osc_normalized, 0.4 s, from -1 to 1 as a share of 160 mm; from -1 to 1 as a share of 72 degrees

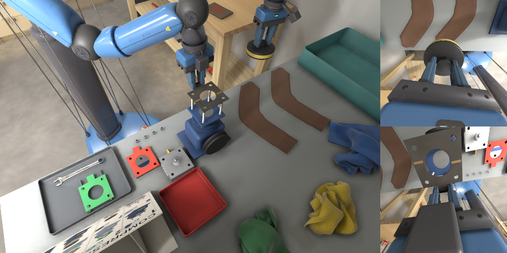R 584 -9 1105, 6 3 -100, -46 -89 -5, 23. L 688 298 1108, 0 0 -100, -60 -80 0, 36. Base. Camera 827 -452 1589, -29 49 -82, 86 51 0

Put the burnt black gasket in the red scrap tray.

[0.000, 0.000, 0.000, 0.000, 0.000, 0.000, 1.00, 0.000, 0.000, 0.000, 0.000, 0.000, 0.000, 1.00, 0.033, 0.000, 0.000]
